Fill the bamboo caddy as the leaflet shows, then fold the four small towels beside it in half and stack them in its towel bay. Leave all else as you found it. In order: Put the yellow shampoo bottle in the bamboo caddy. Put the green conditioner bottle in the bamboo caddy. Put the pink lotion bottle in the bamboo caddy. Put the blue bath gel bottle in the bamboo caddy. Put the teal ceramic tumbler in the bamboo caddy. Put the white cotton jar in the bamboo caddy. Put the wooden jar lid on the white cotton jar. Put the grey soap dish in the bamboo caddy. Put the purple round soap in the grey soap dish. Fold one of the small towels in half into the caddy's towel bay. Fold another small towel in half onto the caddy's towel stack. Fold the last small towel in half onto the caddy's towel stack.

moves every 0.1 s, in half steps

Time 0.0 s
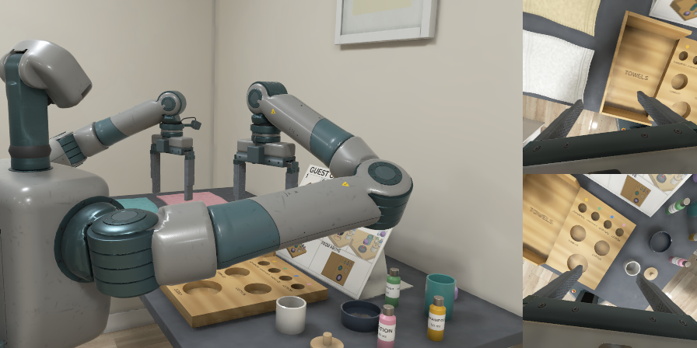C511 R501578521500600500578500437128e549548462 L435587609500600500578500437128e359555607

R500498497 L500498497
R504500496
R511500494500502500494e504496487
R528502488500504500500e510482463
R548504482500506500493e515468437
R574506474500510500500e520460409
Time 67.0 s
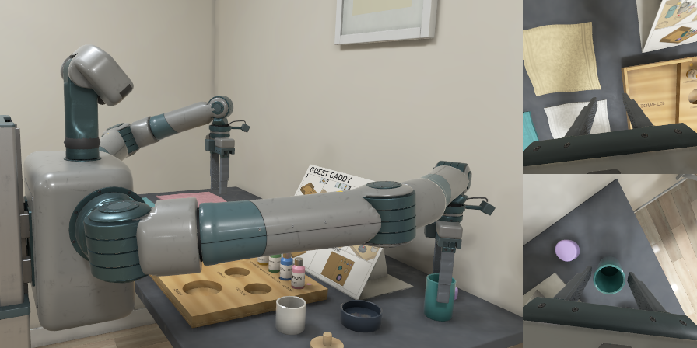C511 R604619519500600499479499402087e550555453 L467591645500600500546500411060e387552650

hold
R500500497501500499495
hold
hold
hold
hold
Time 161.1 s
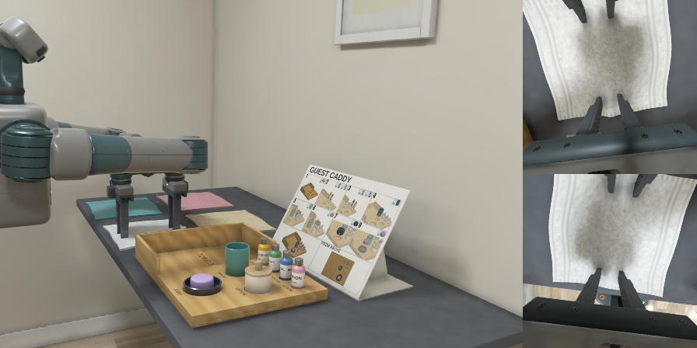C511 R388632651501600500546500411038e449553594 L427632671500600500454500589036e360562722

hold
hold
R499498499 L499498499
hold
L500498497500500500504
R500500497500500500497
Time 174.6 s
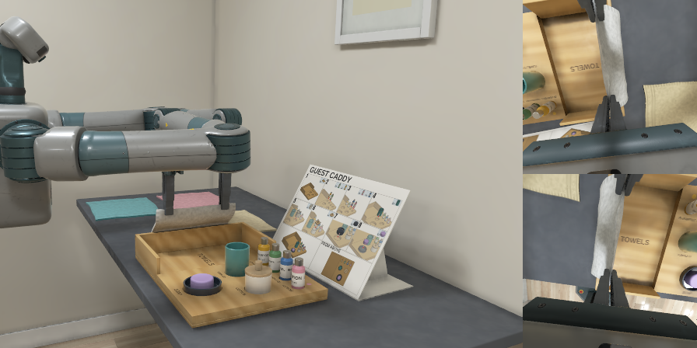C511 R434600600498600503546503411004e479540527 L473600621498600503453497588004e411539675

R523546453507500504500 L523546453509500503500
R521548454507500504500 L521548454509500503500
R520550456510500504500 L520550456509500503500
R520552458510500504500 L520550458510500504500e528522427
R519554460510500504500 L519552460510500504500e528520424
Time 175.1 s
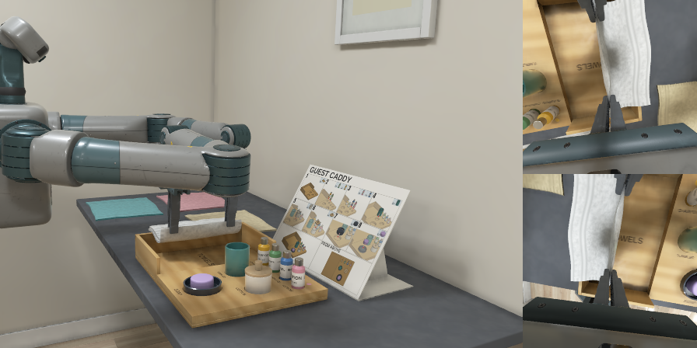C511 R439610591495600509546510412004e479549509 L478610611495599509454490588004e417543661

R519554460510500504500 L519552460510500504500
R520552458510500504500 L519552460510502504500
R521548457510500504500 L520548456509502503500
R521544451e475526416 L521544451
R524540448e475516421 L523540450503500500500
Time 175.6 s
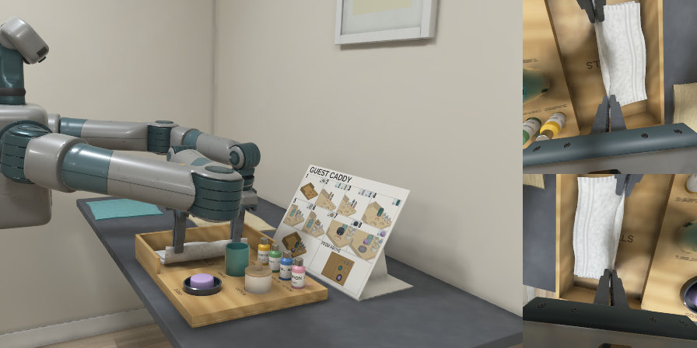C511 R444621582492599515546517413004e475557492 L483621602492599515454483587004e422548645

R523534453501500501500e477510434 L521534454
R519528460 L519526460
R513518471 L513518471
R508510480 L508510480
hold
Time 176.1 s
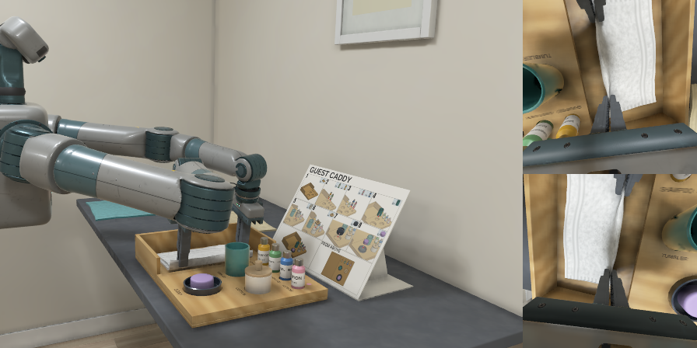C511 R448626574491598516545518413004e471559481 L487626595492598515454483587004e423552633

hold
hold
L497500500
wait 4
L496498504
hold
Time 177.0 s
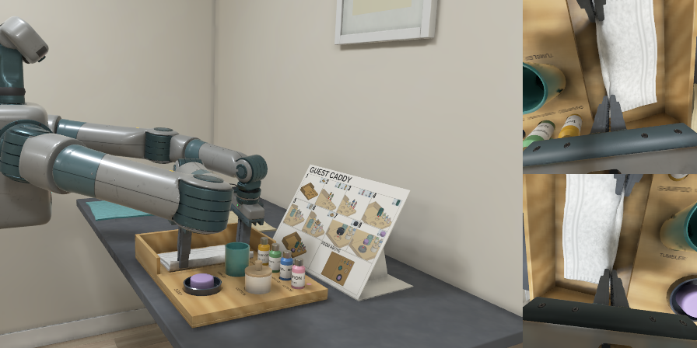C511 R448627573491598516545518413004e471559480 L487627594492598515454483587004e423552632

hold
hold
hold
R499500501500500500514 L499500501501500501514
R499498501500500500511 L499500501501500501511
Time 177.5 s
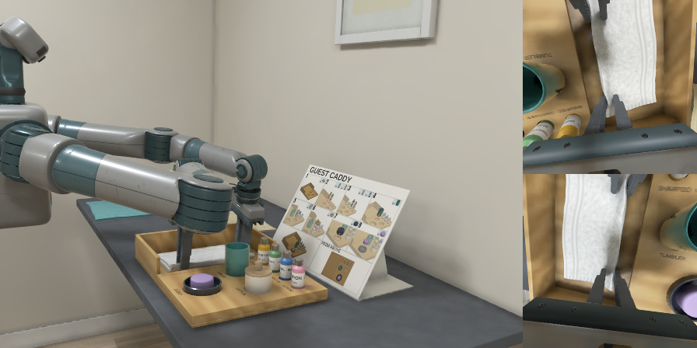C511 R448627573491598516545518413018e471559480 L487627594492598516454482587018e423552632

L497498500
hold
R497496500499500499510 L497496500499500499511
R499496499 L499496499
R501496496 L498496496
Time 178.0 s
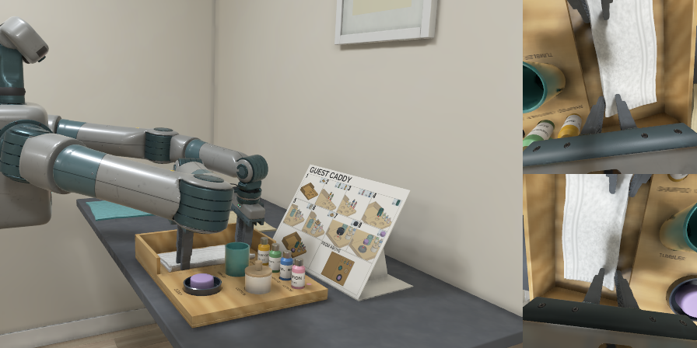C511 R448627573492598515545517413025e471559480 L488627594492598515454482587026e423552631

L500496494500500500500
R503488491499500499506 L501486490499500499505
R504472490496500496500 L503472489497500497500
R501452493490500493505 L503452491491500495505
R497432503486500492500 L497434500486500492500
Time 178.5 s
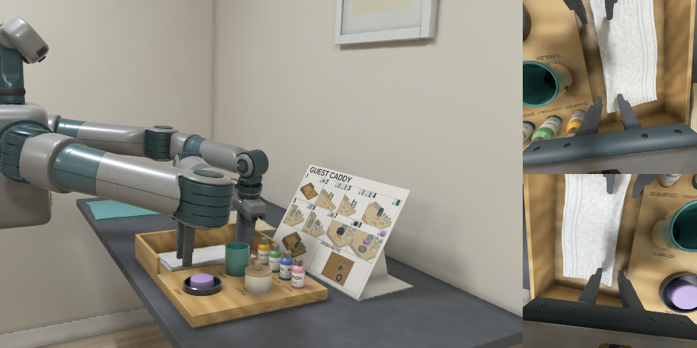C511 R449622571494599512546514412036e471557480 L489622592493599513454485588036e423550631

R492422512481500491503 L492422512481500491503
R488418522480500489500 L486416523480500489500e490462592
R481422532481500491503 L480420533481500491503
R474428545487500493500 L473426543
R469434553493500496504 L469434553493500499504
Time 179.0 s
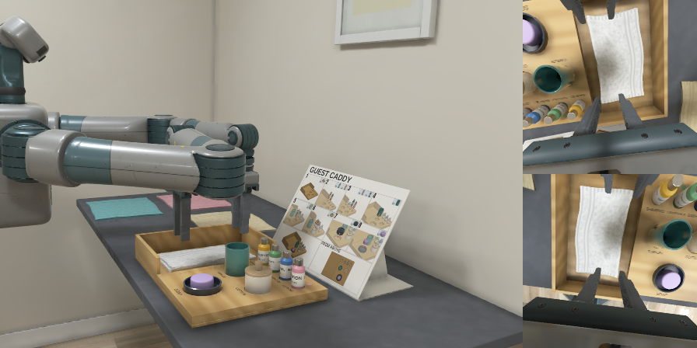C511 R447606577500600501546501411046e477546497 L486606598500600501454499589047e421543650

R465440560e514452587 L466440559497500500500
R462444563499500499503e509454586 L465442563499500501503e479468566
R462446566 L462444566
R463448562 L463448562
R469456553 L469456553500500500500
